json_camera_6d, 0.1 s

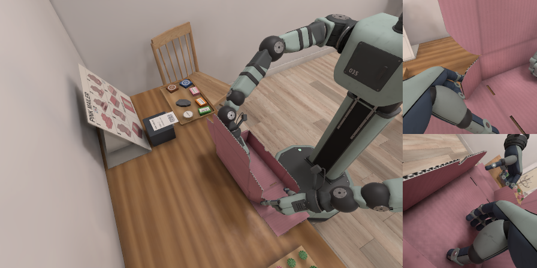R 160 102 837, 6 65 76, 46 66 -59, 55, tips 13 5 105, 18 73 105, 4 72 105, -10 73 103. L 249 213 698, -25 7 97, 89 -39 26, 61, tips 12 11 103, 13 -90 104, 5 -37 62, -8 -34 55. Base. Camera 1528, -6 -65 -76
{"right": {"position": [0.160, 0.102, 0.837], "rotation": [0.885, -0.385, 0.263, 0.463, 0.658, -0.594], "gripper": 0.055, "thumb": [0.013, 0.005, 0.105], "index": [0.018, 0.073, 0.105], "middle": [0.004, 0.072, 0.105], "ring": [-0.010, 0.073, 0.103]}, "left": {"position": [0.249, 0.213, 0.698], "rotation": [-0.390, -0.920, -0.036, 0.885, -0.386, 0.259], "gripper": 0.061, "thumb": [0.012, 0.011, 0.103], "index": [0.013, -0.090, 0.104], "middle": [0.005, -0.037, 0.062], "ring": [-0.008, -0.034, 0.055]}, "base": [0.000, 0.000, 0.000]}

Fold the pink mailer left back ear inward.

{"right": {"position": [0.161, 0.107, 0.847], "rotation": [0.886, -0.388, 0.254, 0.460, 0.662, -0.592], "gripper": 0.055, "thumb": [0.013, 0.006, 0.105], "index": [0.018, 0.073, 0.105], "middle": [0.004, 0.075, 0.106], "ring": [-0.010, 0.073, 0.103]}, "left": {"position": [0.254, 0.190, 0.718], "rotation": [-0.390, -0.920, -0.037, 0.887, -0.386, 0.255], "gripper": 0.061, "thumb": [0.013, 0.010, 0.104], "index": [0.013, -0.089, 0.104], "middle": [0.005, -0.037, 0.062], "ring": [-0.008, -0.034, 0.055]}, "base": [0.000, 0.000, 0.000]}
